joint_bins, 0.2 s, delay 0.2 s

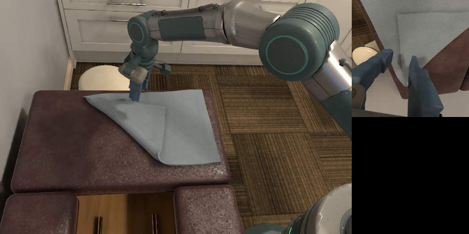R joints -1 59 62 7 56 -22, 759 33 80, 6 10 -99, -32 94 8, 42. Torso joints 9. Camera 327 482 786, 32 -53 -79, -77 -63 11

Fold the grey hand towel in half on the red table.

131 124 144 127 121 111 118 128
